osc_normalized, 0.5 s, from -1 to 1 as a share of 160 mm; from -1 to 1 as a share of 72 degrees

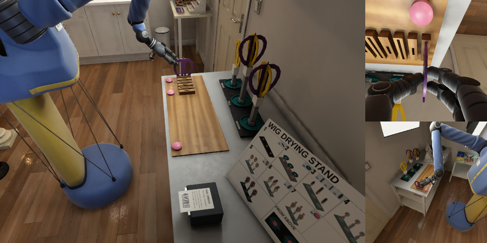R 735 10 941, 70 -13 -71, 22 98 4, 3, tips 0 -15 177, 15 10 178, -15 11 178. Base. Camera 335 -1175 1556, 25 69 -68, 93 -37 -2

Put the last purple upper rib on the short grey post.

[0.001, 0.000, 0.104, 0.000, 0.000, 0.000, 1.00, 0.000, 0.182, -0.089, 0.000, -0.098, -0.056, 0.000, -0.139, -0.061, 0.000, 0.000, 0.000]
